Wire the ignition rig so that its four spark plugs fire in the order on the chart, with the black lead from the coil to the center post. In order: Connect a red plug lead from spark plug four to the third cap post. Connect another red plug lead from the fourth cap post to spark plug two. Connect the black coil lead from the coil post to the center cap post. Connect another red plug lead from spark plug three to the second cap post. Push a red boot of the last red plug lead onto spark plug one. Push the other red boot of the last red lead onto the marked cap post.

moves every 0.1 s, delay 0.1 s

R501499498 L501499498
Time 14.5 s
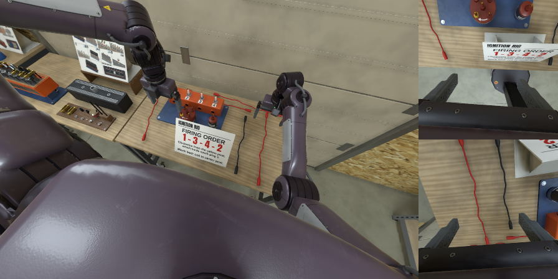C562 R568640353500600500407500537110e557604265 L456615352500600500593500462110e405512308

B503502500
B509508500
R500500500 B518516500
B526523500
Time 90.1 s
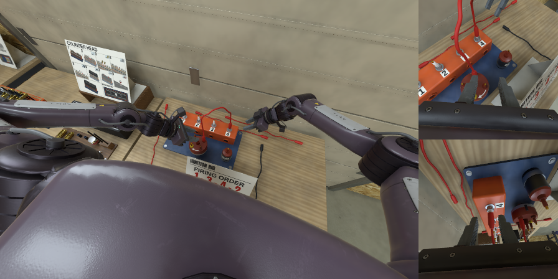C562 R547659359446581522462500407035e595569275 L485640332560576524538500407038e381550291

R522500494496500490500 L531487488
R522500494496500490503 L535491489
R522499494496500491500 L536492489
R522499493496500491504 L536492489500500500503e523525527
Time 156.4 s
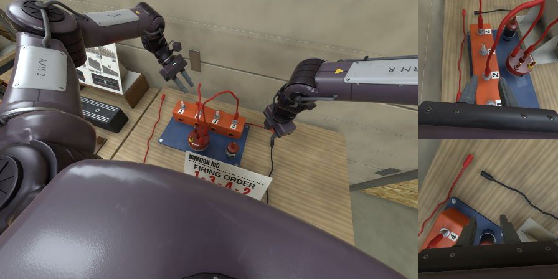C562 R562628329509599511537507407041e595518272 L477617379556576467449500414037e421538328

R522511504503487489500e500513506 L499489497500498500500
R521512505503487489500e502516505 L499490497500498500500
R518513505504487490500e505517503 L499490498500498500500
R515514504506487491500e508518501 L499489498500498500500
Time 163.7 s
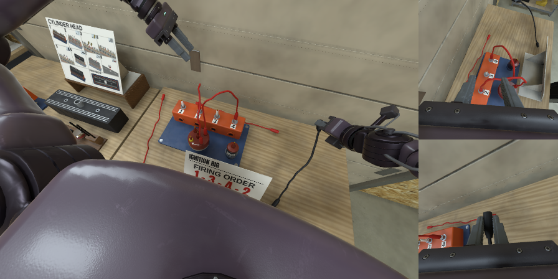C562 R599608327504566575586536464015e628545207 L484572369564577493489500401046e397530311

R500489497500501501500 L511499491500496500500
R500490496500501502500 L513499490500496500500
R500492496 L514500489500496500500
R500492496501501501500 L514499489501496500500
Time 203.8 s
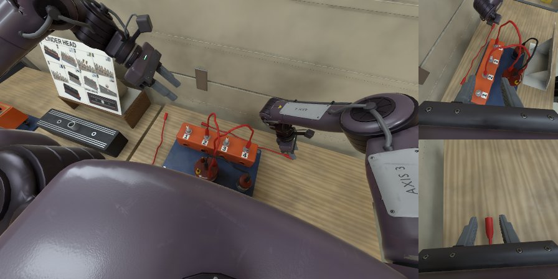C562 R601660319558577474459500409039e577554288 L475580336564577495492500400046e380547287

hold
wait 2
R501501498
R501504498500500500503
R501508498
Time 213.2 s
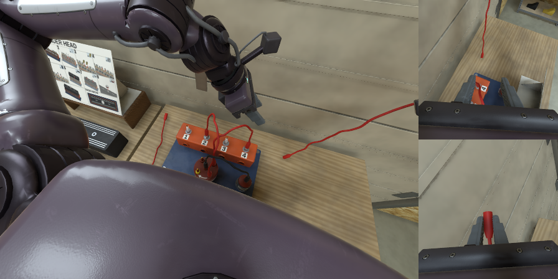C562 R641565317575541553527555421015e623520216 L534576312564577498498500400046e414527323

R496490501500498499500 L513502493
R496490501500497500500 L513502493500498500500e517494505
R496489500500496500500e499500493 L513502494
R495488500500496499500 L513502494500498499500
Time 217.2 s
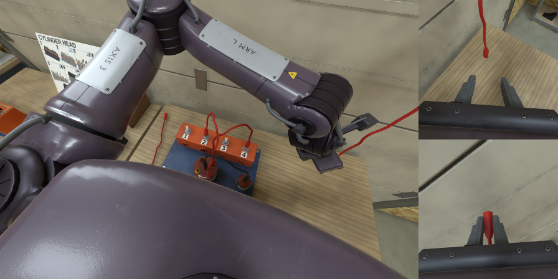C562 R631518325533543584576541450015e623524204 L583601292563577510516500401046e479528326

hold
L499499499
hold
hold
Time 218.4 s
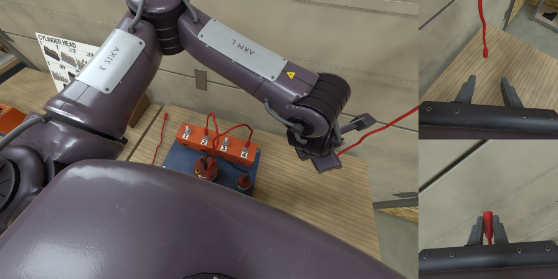C562 R630517325533543584576541450015e623524204 L582601293563577510516500401046e478528326

hold
hold
hold
hold
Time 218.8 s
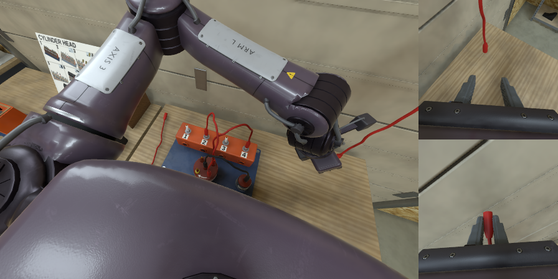C562 R630517325533543584576541450015e623524204 L582601293563577510516500401046e479528326

hold
hold
hold
hold
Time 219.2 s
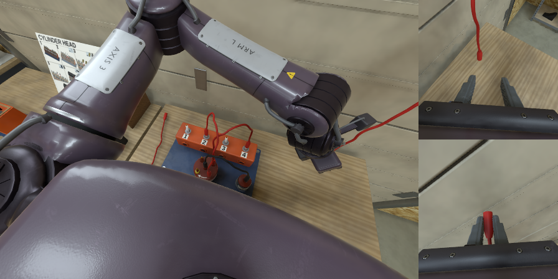C562 R630517325533543584576541450015e623524204 L582601293563577510516500401046e478528326

hold
hold
hold
hold
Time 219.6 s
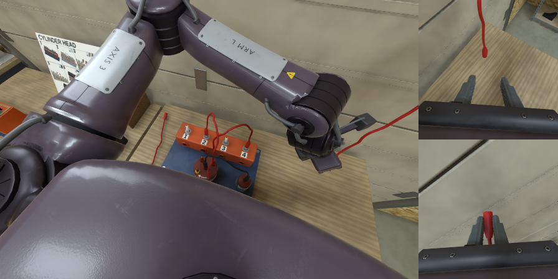C562 R630517325533543584576541450015e623524204 L582601293563577510516500401046e478528326

hold
hold
hold
hold
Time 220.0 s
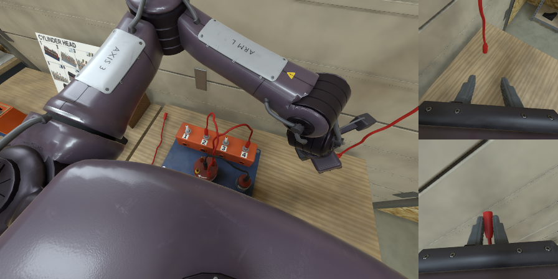C562 R630517325533543584576541450015e623524204 L582601293563577510516500401046e478528326

hold
hold
hold
hold
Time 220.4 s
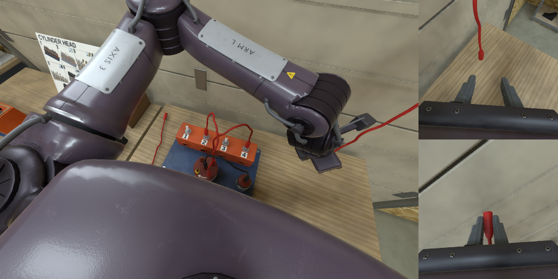C562 R630517325533543584576541450015e623524204 L582601293563577510516500401046e478528326

hold
hold
hold
hold
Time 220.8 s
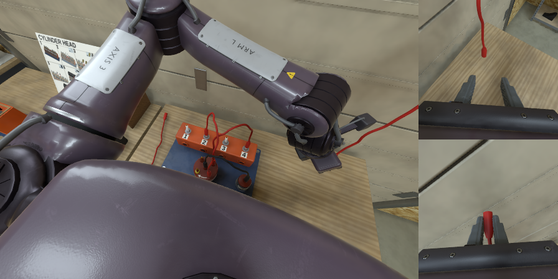C562 R630517325533543584576541450015e623524204 L582601293563577510516500401046e478528326

hold
hold
hold
hold
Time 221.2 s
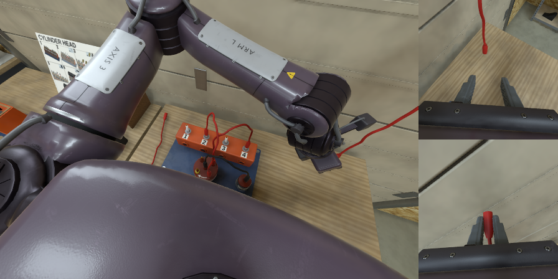C562 R630517325533543584576541450015e623524204 L582601293563577510516500401046e478528326

hold
hold
hold
hold
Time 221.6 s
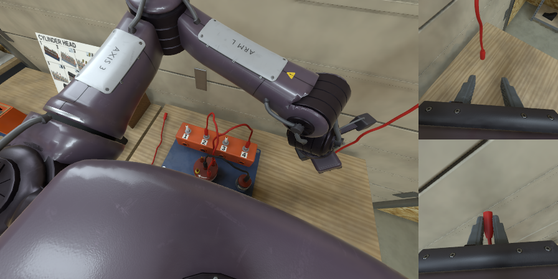C562 R630517325533543584576541450015e623524204 L582601293563577510516500401046e478528326

hold
hold
hold
hold
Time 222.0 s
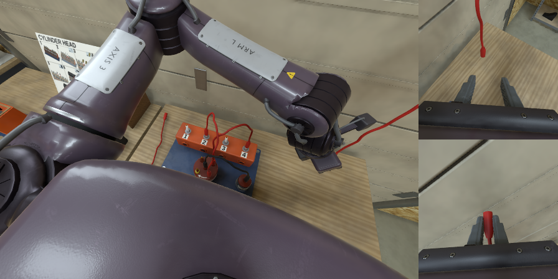C562 R630517325533543584576541450015e623524204 L582601293563577510516500401046e478528326

hold
hold
hold
hold
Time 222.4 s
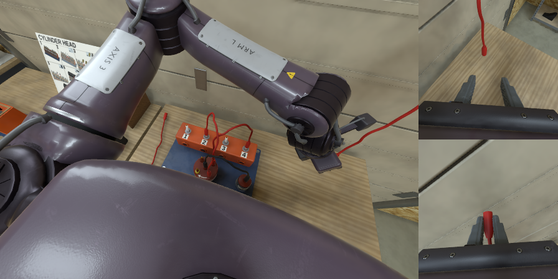C562 R630517325533543584576541450015e623524204 L582601293563577510516500401046e478528326

hold
hold
hold
hold
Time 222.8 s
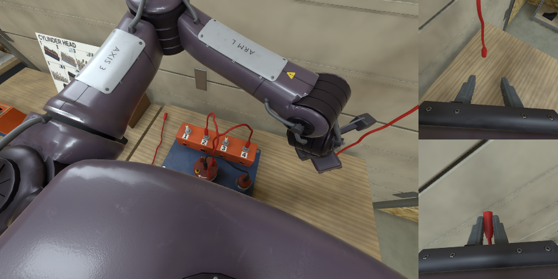C562 R630517325533543584576541450015e623524204 L582601293563577510516500401046e478528326

hold
hold
hold
hold
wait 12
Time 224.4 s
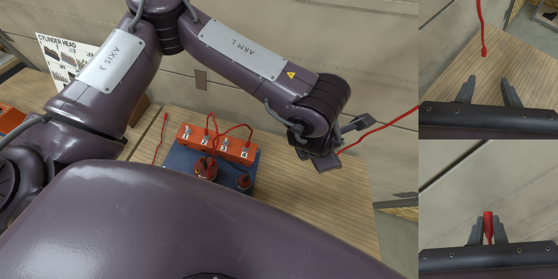C562 R630517325533543584576541450015e623524204 L582601293563577510516500401046e478528326

hold
L501502500
L503505501
L507510502
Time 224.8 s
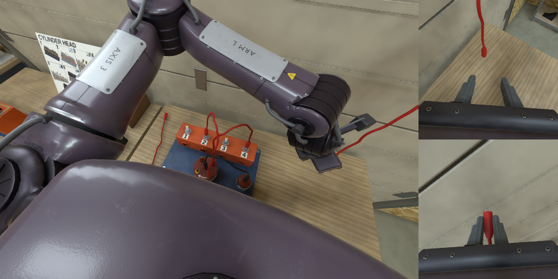C562 R630517325533543584576541450015e623524204 L583602293563577510516500401046e479528326

L511513503
L512515504
L513516505
L513517505e513508495
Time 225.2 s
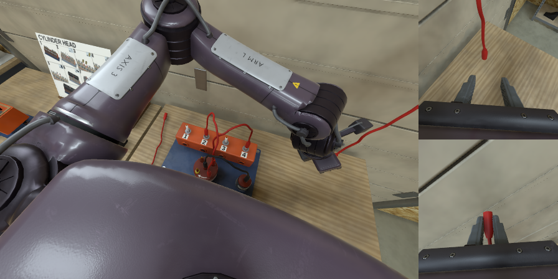C562 R630517325533543584576541450015e623524204 L589608295563577510516500401046e482532325

L513516505500499500500
L513516505
L513517505501500500500
L513516505
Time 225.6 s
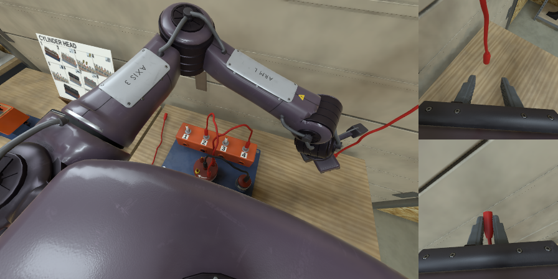C562 R630518325533543584576541450015e623524204 L595617297563577511517500401046e488537323

L514515505500500500500
L516512505
L517509504
L518506503
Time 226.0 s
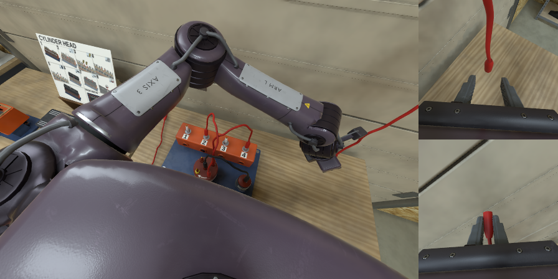C562 R630518325533543584576541450015e623524204 L603623300563577511517501401046e493542320

L518504502e516506487
L513502502
L507500502
L502499500
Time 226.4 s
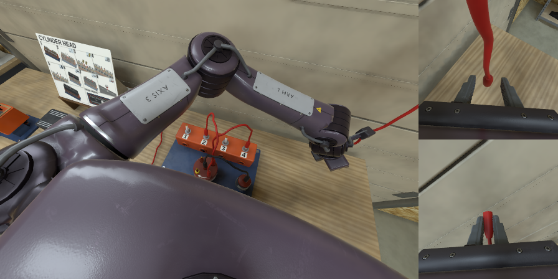C562 R630518325533543584576541450015e622524204 L610625301563577511517501401046e498545315

hold
hold
hold
hold
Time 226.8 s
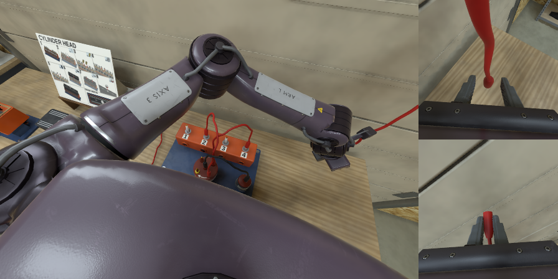C562 R630517325533543584576541450015e623524204 L611625301563577511517501401046e499545315

hold
hold
hold
hold
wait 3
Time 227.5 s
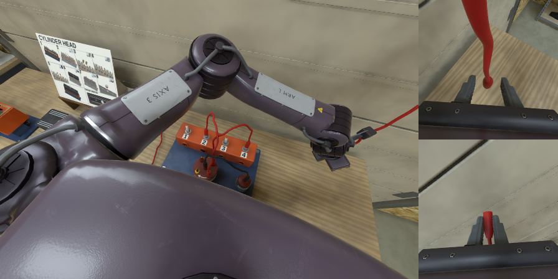C562 R630518325533543584576541450015e623524204 L611625301563577511517501401046e499545315

hold
hold
hold
hold
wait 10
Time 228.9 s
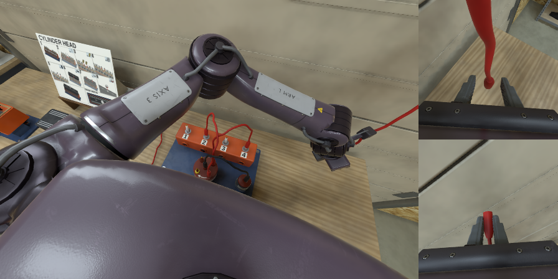C562 R630518325533543584576541450015e623524204 L611625301563577511517501401046e499545315

hold
L499499500500500500460
L499499500500500500460
L498499499500500500460
